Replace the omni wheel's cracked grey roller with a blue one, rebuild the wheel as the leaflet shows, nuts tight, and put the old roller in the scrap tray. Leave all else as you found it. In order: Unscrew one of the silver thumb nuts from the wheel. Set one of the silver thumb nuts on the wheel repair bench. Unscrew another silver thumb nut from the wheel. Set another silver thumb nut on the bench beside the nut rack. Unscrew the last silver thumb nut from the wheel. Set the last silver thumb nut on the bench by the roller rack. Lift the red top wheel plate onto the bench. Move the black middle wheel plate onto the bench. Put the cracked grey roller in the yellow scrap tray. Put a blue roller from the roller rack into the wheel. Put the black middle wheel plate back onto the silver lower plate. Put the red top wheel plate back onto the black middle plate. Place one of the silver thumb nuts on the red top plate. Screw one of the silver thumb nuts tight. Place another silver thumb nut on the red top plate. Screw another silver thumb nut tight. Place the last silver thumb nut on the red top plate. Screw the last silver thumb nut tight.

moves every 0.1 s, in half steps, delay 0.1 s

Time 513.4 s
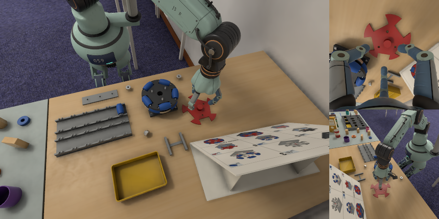C560 R535623336501600498531498405075t500454646i539523646m461522647e470538390

R381468492496500499500
R385496492496500499500
R401516492496500501500
R441516496
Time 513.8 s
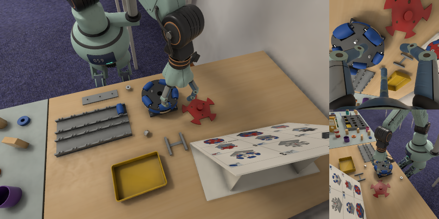C560 R511616334503600494531493405080t500452646i541524646m459524647e453520394

hold
hold
hold
R500516498
